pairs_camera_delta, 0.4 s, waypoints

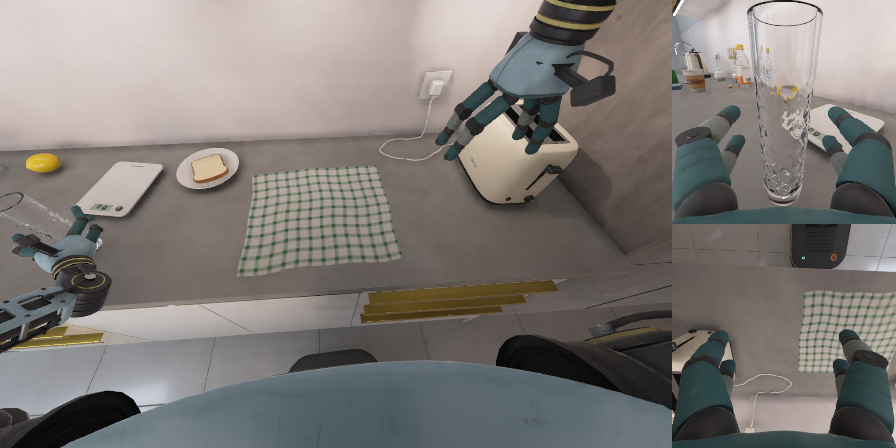R 239 -129 353, 0 56 83, -99 9 -6, 112, tips 19 -66 131, 19 66 131, -19 66 131, -19 -66 131. L -654 10 525, -73 -57 39, 69 -60 41, 91, tips 19 54 131, 19 -54 132, -19 -54 132, -19 54 132. Base. Camera 535, 0 -56 -83

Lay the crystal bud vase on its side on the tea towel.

R: position x=+0 y=+0 z=+0 | L: position x=-1 y=-1 z=+0 rotation rx=-0.1 ry=+0.2 rz=-0.1 grip=-8 thumb thumb_x=+0 thumb_y=-5 thumb_z=+0 index index_x=+0 index_y=+4 index_z=+0 middle middle_x=+0 middle_y=+4 middle_z=+0 ring ring_x=+0 ring_y=-4 ring_z=+0 | base forward=+0 left=+0 turn_left=+0.0
